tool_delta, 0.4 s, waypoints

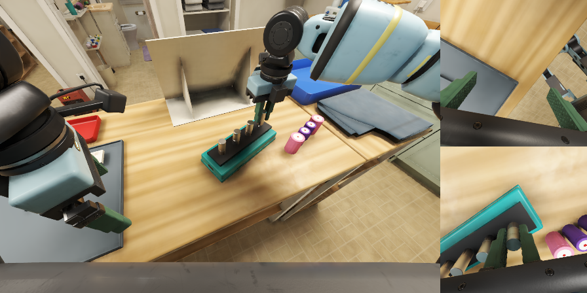R 126 287 352, 0 100 0, 94 0 35, 19. L -185 237 92, 0 100 0, 66 0 -75, 110. Base. Head 0 51. Camera 384, 0 77 63, 100 0 0

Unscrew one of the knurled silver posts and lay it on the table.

R460515484500500537494 L500500500
